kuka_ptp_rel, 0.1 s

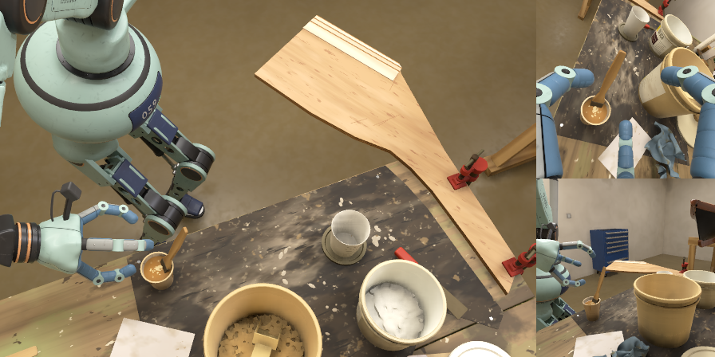R joints 77 38 95 61 89 -55, 277 -395 1002, 71 52 -48, 60 -80 3, 80, tips 0 -45 143, 43 25 145, -43 25 146. Torso joints 241. Camera 586 -635 1832, -16 46 -87, 92 39 3

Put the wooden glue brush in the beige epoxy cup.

PTP_REL {A1 0.60, A2 -1.04, A3 -0.53, A4 -0.36, A5 1.17, A6 1.14}
GRIP(142.1)
SET_thumb({thumb_x 0.0, thumb_y -8.4, thumb_z 0.6})
SET_index({index_x 5.0, index_y 2.7, index_z 0.1})
SET_middle({middle_x -5.0, middle_y 2.7, middle_z 0.1})
